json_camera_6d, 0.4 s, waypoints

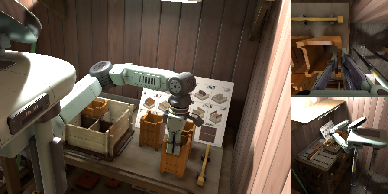R 101 183 888, -6 91 41, -34 37 -87, 7. Base. Camera 663, 6 -91 -41
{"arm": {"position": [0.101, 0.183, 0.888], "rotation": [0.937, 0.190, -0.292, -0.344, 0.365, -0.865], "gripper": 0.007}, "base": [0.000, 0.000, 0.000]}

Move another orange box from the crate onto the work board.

{"arm": {"position": [0.101, 0.189, 0.891], "rotation": [0.937, 0.190, -0.292, -0.344, 0.367, -0.864], "gripper": 0.000}, "base": [0.000, 0.000, 0.000]}
